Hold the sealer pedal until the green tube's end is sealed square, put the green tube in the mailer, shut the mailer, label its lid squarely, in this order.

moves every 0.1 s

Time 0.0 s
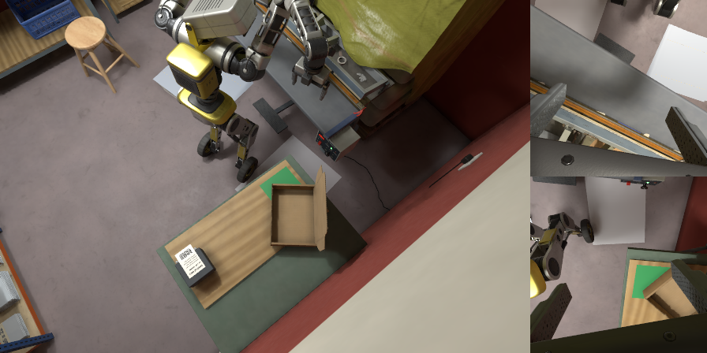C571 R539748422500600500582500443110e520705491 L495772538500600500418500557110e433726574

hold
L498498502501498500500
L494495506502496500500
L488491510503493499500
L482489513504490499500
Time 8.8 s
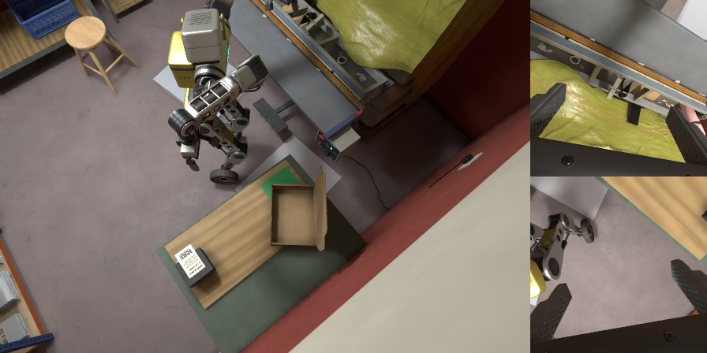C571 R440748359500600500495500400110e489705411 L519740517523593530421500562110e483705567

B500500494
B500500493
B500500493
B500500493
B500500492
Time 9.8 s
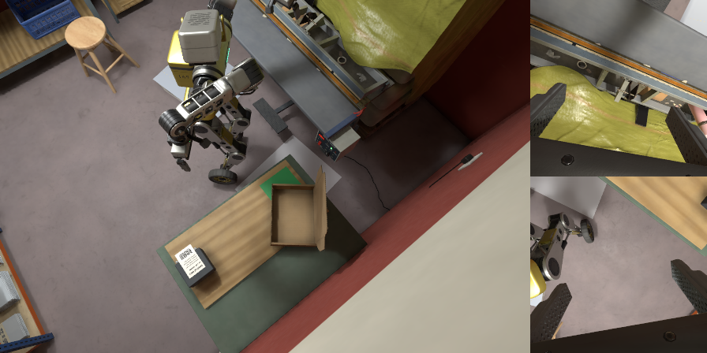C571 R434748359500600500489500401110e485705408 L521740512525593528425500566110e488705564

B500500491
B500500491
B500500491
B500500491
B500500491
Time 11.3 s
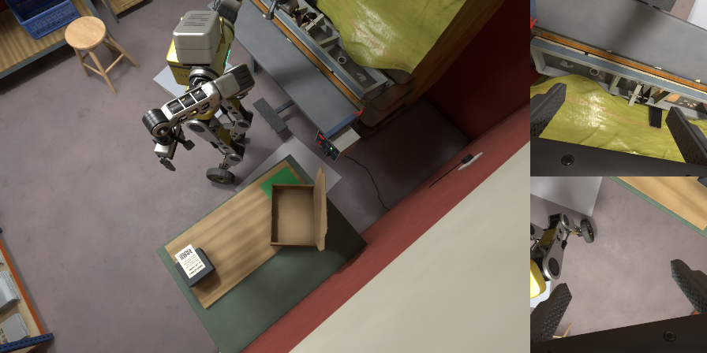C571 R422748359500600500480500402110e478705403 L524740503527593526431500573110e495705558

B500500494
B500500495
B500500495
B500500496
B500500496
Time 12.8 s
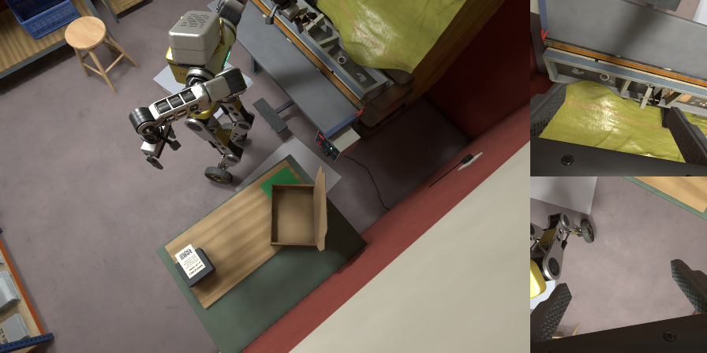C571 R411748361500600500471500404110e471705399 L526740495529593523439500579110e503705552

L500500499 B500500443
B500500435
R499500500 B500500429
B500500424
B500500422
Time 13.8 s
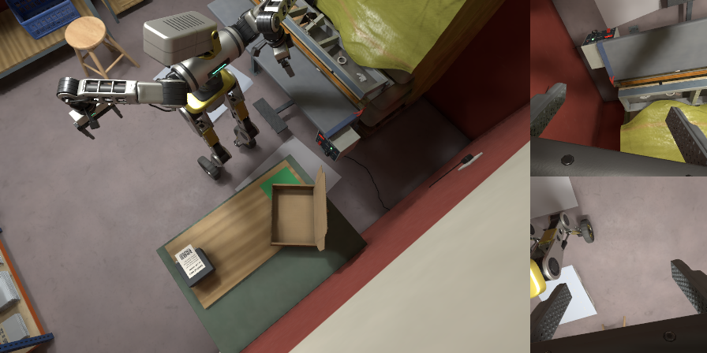C571 R355748388500600500427500432110e426705391 L521740446537593505486500599110e530705507

B500500453
R501500500 B500500464
B500500476
R501500499 B500500488
R501500499 L501500501 B506500497
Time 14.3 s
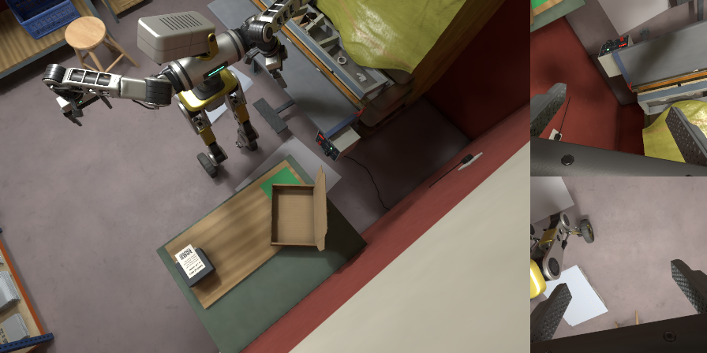C571 R344748398500600500419500441110e415705393 L517740436537593501498500600110e532705496

B519500500
B536500500
B548500500
B553500499
B550500499
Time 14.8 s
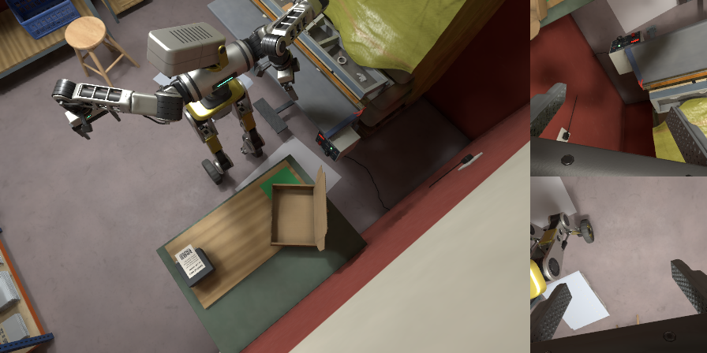C571 R356748382500600500419500441110e427705377 L528741420537593501498500600110e544705480

B540500499
B524500500
hold
hold
hold
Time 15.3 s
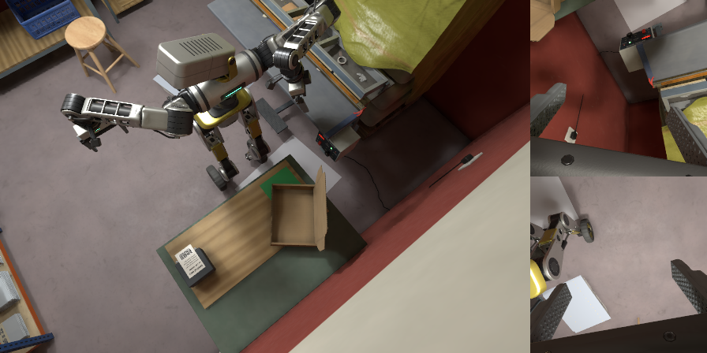C571 R362748373500600500419500441110e434705368 L535740411537593501498500600110e551705471

hold
hold
hold
hold
R507503500500499500500 L500502500500502501500
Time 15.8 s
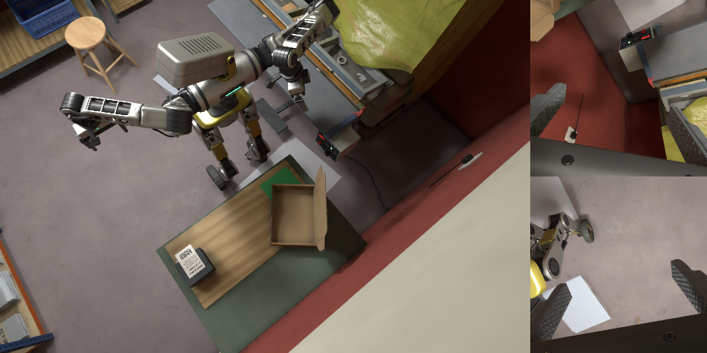C571 R362748373500600500419500441110e433705368 L535740411537593501498500600110e550705471

R516506500500498500500 L500505499501505501500
R526509500500497500500 L501509499502508502500
R533512501500496500500 L501511498502511503500
R540516501500495500500 L501513498502513504500
R545518500500495500500e544521513 L501514498502513504500
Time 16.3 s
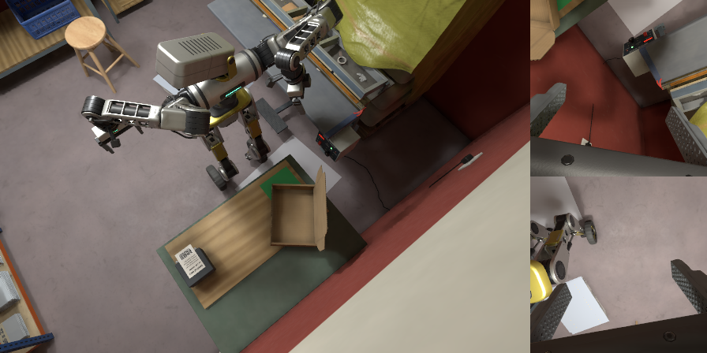C571 R377754373500600500423500436110e448711370 L535745411533594498515497599110e555709471

R547518499500495500500 L501515498503514504500
R547516500500495499500e542532512 L501515498503514504500
R545516501500495499500e537543502 L500515498503514504500
R544518501500495499500e532553497 L499514499503514504500
R544518501500495500500e528560496 L499514500502514504500
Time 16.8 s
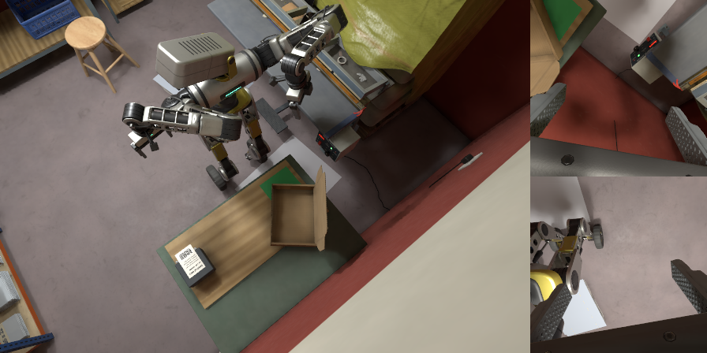C571 R401763373500600500429499429110e470732374 L535753410525597495540494591110e560714471

R536513501500495500500e518553495 L500514500502513504500
R519506501 L501509500502508503500
R505501500 L500503500501503501500
L499499500
hold
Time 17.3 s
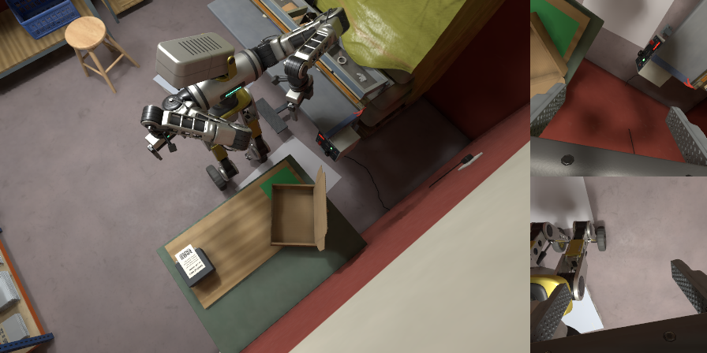C571 R411767374499600500432499426110e475746373 L535757410521598495552494585110e563717472

hold
hold
hold
R499500500501499500500
R498499501501498500500e497500496
R496497503501497501500e496499494
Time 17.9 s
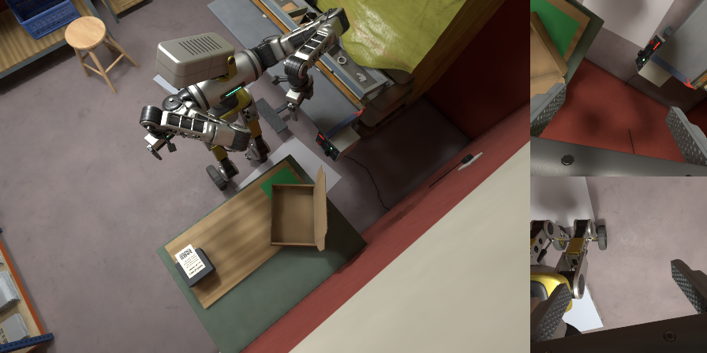C571 R410767374500600501434500425110e474746373 L535757410521598495551494586110e562718472

R494495504501495501500e495498493
R492495505501493502500e494497492
R490494507502492502500e493496491
R489492508503491502500e491495490
R488491510504490502500e490495489
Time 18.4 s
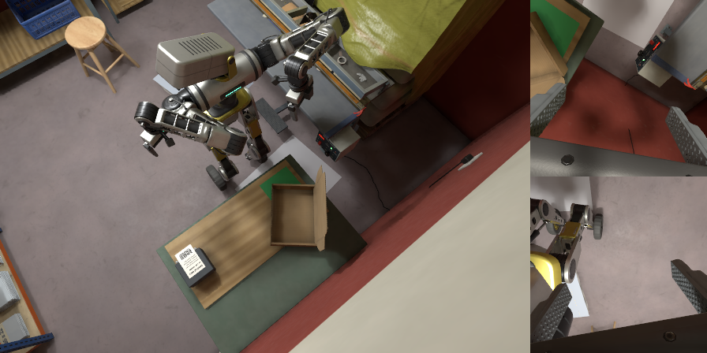C571 R406764377496600503444501417110e471744368 L535757410521598495551494586110e562717472

R488490512504488502500e488494488
R487490514505487502500e487494487
R487489516506486501500e485494486
R487488518507486501500e483494485
R488486523509496505500e480504479
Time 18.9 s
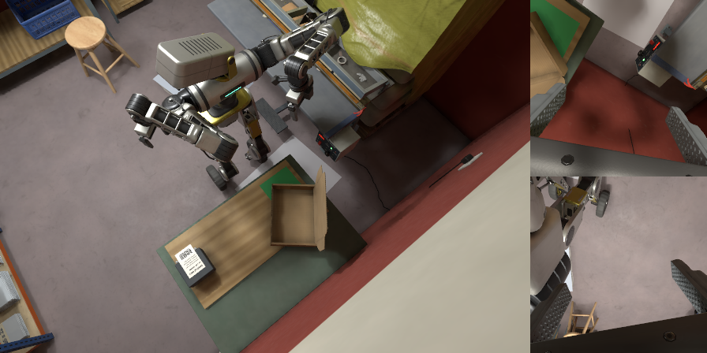C571 R399757386491599513466509406110e463740361 L535757410521598495551494586110e562718472

R490481529513511513500e475520471
R497477532516522519500e470533467
R507474532517527522500e465540467
R517473530517529524500e460542470
R528474525517530526500e456543475
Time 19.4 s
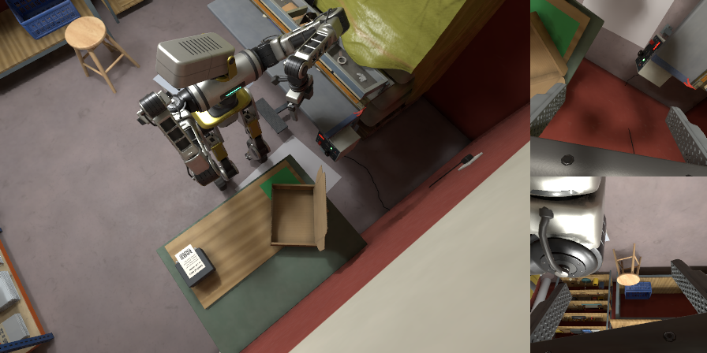C571 R402744403470582548426512434110e446756345 L535757410521598495551494585110e562717472

R539478518517531527500e453545480
R549484511516531528500e449542485
R556494504514529525500e450535491
R559506503508519509500e465517495
R559516504500508490500e484497497
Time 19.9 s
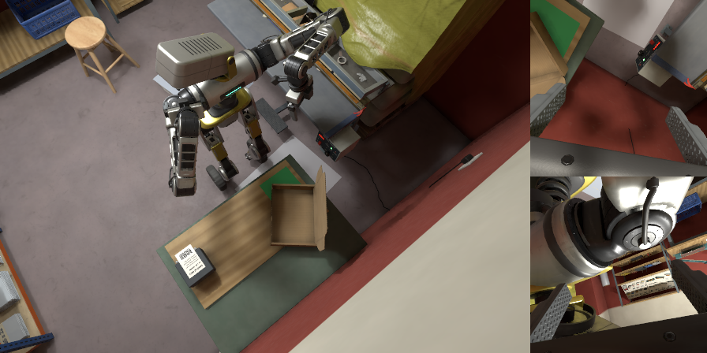C571 R430741407475558578404494473110e423773339 L535757409521598495552494585110e562717472

R558523503494501480500e494486498
R555528498490498478500e496484498
R551531492487496479500e496483498
R547533487485494481500e495483498
R542533483484493483500e496484499 Le499497502
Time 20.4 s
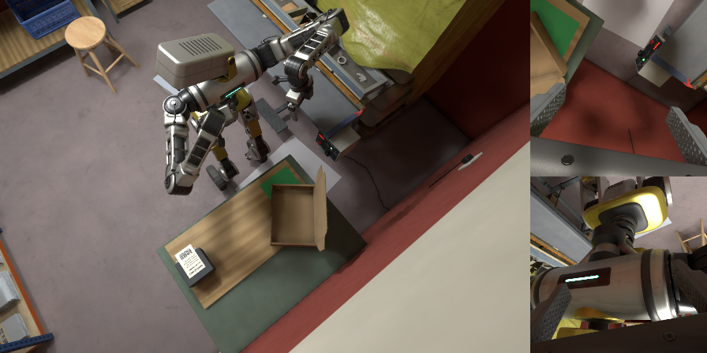C571 R457756403494578562409522464110e421766338 L535757410521598495551494586110e562718472

R537533478483491484500e496486499
R532532474482490486500e496486500
R527531472481489489500e497487500
R523529471481489491500e496487500
R519526470482488493500e496488500
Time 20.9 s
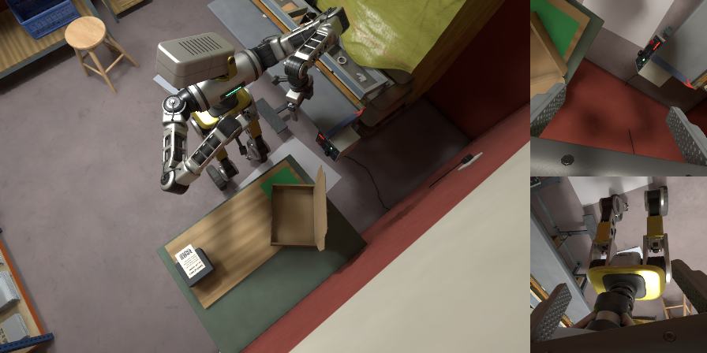C571 R472773389502594534424524439110e419759337 L535757410521598495551494586110e562717472

R514523470483488495500e496490500
R511521471485489497500e495491500
R508518472486490498500e496492501
R506514475487491499500e498493501
R504511479489492500500
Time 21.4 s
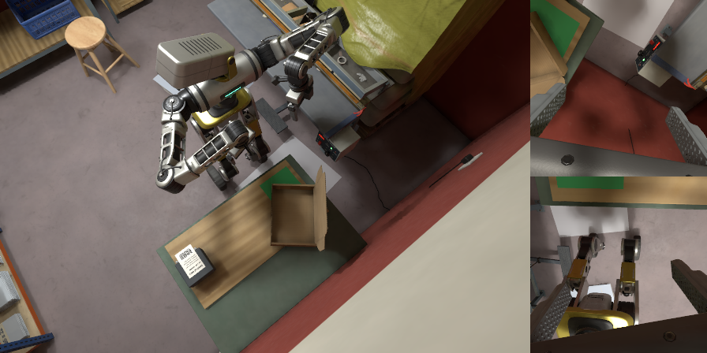C571 R477783374501600509439508422110e417755338 L535757410521598495551494586110e562717472

R503508482492493500500e497495500
R502507486494495501500
R501505489495496500500
R500503494497498500500
hold
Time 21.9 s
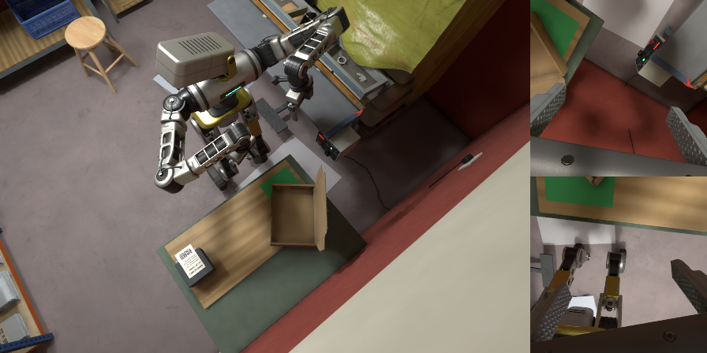C571 R478785369500600501445501417110e416754338 L535757410521598495551494585110e562717472

R500500500499500500500
hold
hold
L501499500500497500500
L502499500500494499500
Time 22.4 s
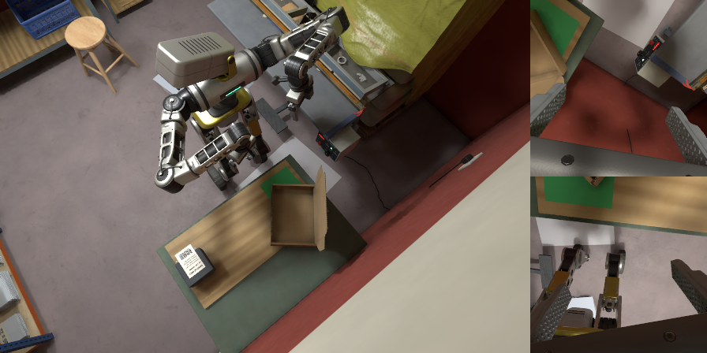C571 R478785369500600500445500417110e417754338 L535757410521598495549494587110e562717472

L503498500500490499500
L504498500500487498500
L505498500500484498500
L506498499500483498500
L506498500500482498500
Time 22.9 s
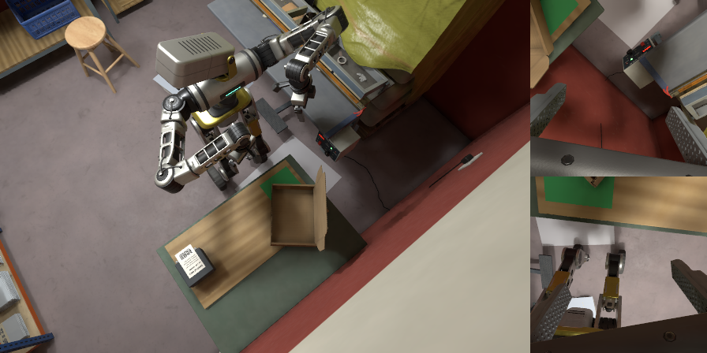C571 R478785369500600500445500417110e417754338 L538756410525597502524492597110e560715470

L506497500500482497500
L506496501500482497500
L506496501500482498500e492493500
Re499497500 L505498501499482498500e489489502
L505498501499483497500e488487502
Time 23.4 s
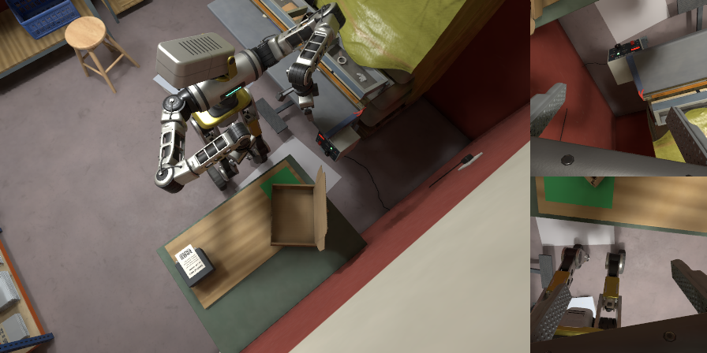C571 R478785369500600500445500417110e417753338 L541754410527596510490493599110e557711469

L505497501500483498500
L506497500500482498500
L506498500500482498500
L505498500500482498500e493495497
L505497501500482497500
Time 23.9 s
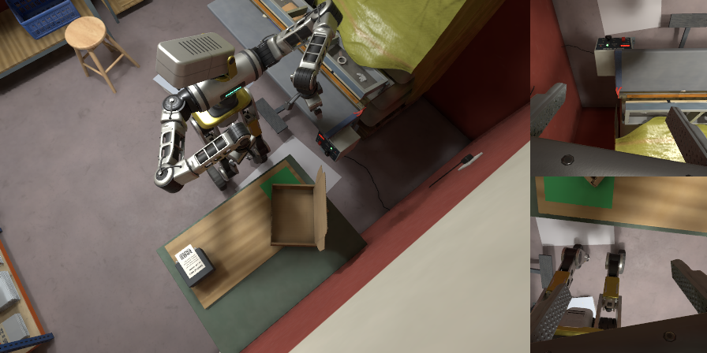C571 R478786369500600500445500417110e416753338 L544753410526595519457494590110e553707468

L505497501500482497500
L505498500500483498500
L505499500500483498500
L505499500500482498500
L505498500500482497500
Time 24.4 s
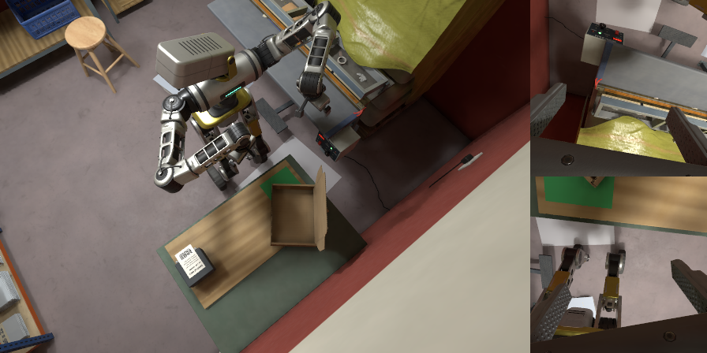C571 R478785369500600500445500417110e416753338 L546752411523594526432496573110e551706466

L505497500500482497500e494496497
L505497501500483498500
L504497501500485498500
L504498500500487498500
L503499500500490499500
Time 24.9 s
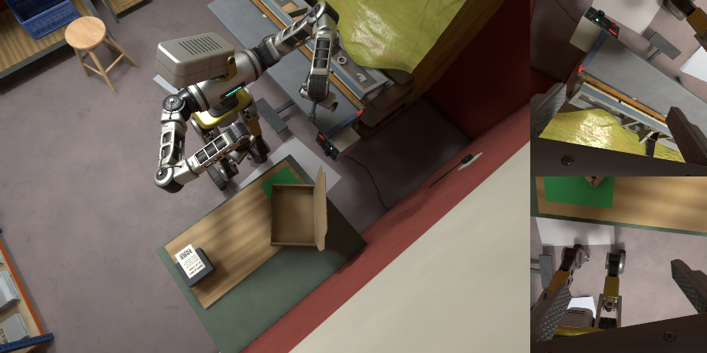C571 R478785369500600500445500417110e416753338 L549750411517593533412499548110e549705464

L501499500500494499500
L500499500500497499500
hold
hold
hold
R499497498499503500500e498494501
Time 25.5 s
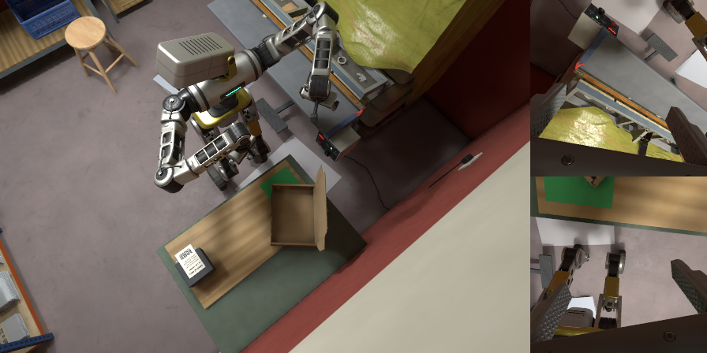C571 R478785369500600500445500417110e416753338 L549750411517593534411500545110e548705463

R498493496498506499500e493489501
R497489495497509498500e490483502
R497486494496512497500e488478504
R497483492495515496500e487476506
R496482491495516496500e486476507
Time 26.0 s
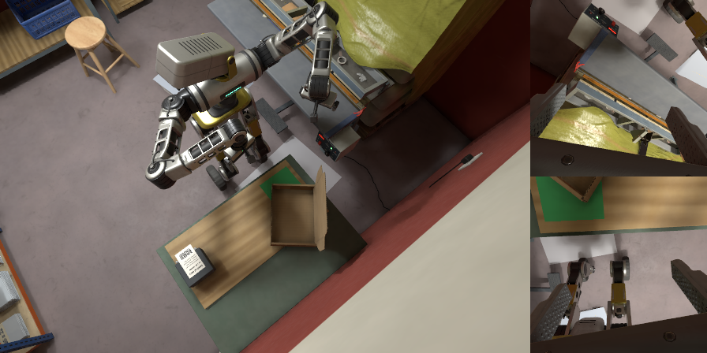C571 R476779366504600493430498429110e411744340 L549750411517593534411500545110e548705463

R495481490494517496500e487476508
R495481489494517496500
R494482489494516497500e489482508
R493481489495516496500e487480509
R494481489495517496500
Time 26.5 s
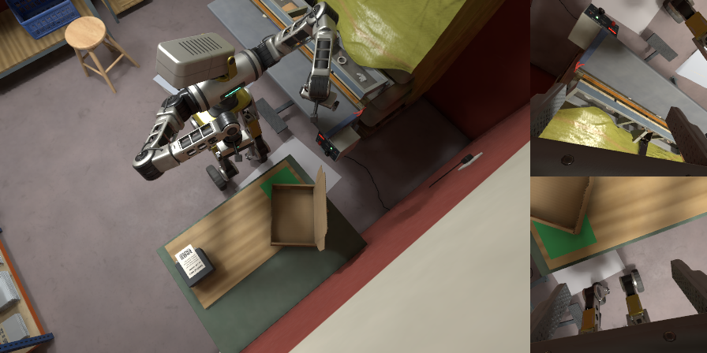C571 R473769360507598481411497454110e404733344 L549750411517593534411500545110e548705463

R495482489494517496500e492483509
R497484490494515497500e493482511
R498485492496512497500
R498490494497509498500
R498494495498506499500
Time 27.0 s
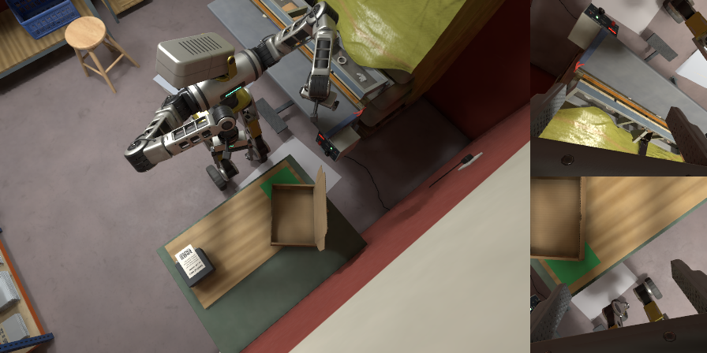C571 R471761355507596472403500476110e402726348 L549750411517593534411500545110e548705463

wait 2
R500500500
hold
R501501501
R504506503500498500500
R508513506501495501500
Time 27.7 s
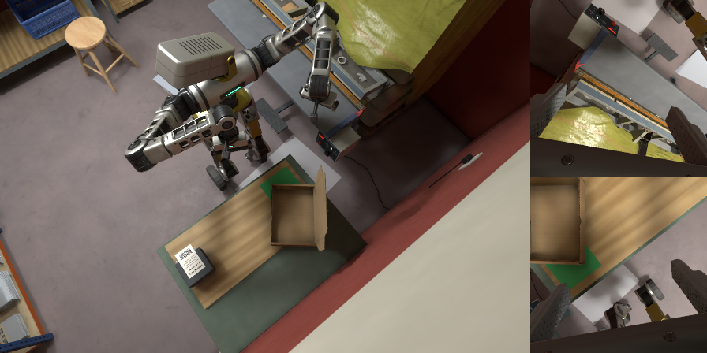C571 R471761355506595470402500480110e402726348 L549750411517593534411500545110e548705463

R512521510502492501500
R516528514503490501500e513505495
R519534516503488502500
R521538516503486502500
R521540516504486502500
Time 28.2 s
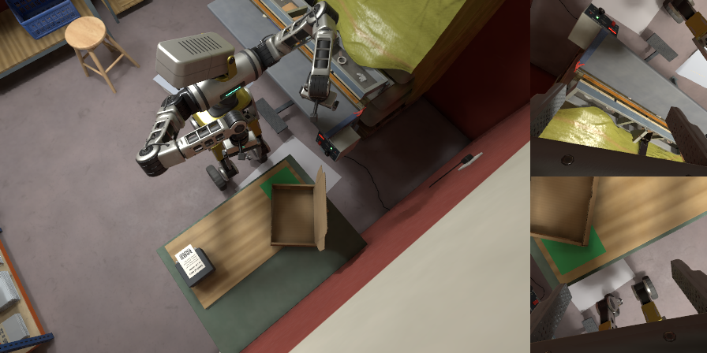C571 R479775361508597476407498463110e411730345 L549750411517593534411500545110e548704463

R521540517504486501500
R523539518503486501500e526514496
R524538519503486501500
R523539519504487502500
R522540518504487502500
